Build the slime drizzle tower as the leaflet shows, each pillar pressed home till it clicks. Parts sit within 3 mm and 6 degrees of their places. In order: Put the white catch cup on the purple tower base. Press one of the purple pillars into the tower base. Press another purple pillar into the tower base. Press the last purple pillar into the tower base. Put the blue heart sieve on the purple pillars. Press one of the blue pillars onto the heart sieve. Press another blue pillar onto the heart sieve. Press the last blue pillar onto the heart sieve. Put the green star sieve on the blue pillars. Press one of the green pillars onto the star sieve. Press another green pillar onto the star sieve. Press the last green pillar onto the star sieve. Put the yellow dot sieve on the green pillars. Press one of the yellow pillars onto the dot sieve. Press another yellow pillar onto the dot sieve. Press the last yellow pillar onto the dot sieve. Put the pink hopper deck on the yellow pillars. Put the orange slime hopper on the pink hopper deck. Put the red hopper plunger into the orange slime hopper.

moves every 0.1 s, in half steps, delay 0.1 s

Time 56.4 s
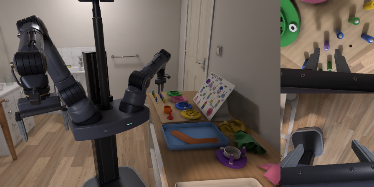C520 R422580378500600500413500450110e390499445 L544644658500600500431500428033e541551588

hold
L500522500
L499544502e505534509
L500554500
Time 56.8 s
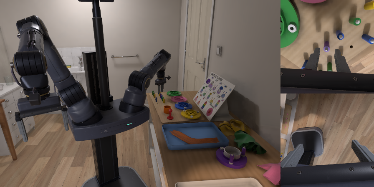C520 R422580378500600500413500450110e390499445 L544649658500600500431500428033e541554589

L500544500
L498526499500500500500
hold
hold
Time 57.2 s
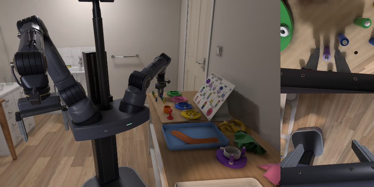C520 R422580378500600500413500450110e390499445 L544655659500600500431500428033e541559590

L500498500500500500467
L500498500
hold
hold
hold
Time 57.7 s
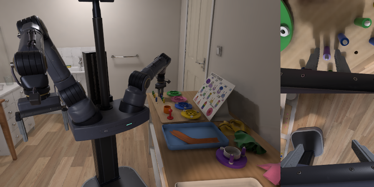C520 R422580378500600500413500450110e390499445 L544655659500600500431500428026e541559590

hold
hold
hold
L499494497
L501468498
